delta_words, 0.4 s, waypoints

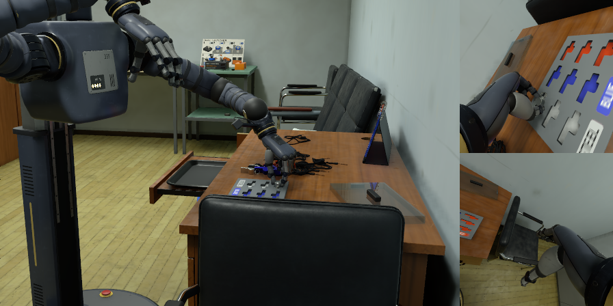R -156 117 1109, 0 100 0, 89 0 -46, 96, tips 15 -12 123, 21 106 124, 4 106 125, -13 107 122, -28 104 102. L 144 447 1455, 1 100 1, -73 0 68, 8, tips 15 -29 124, 16 -60 125, 6 -45 64, -10 -42 57, -22 -42 52. Base. Camera 1234, 0 24 97, 100 -1 0

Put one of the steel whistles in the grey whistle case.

R right 1 L down 2 tipaway 0 open 7t500505500i499493500m500500501r500500501l501501501 B500500500
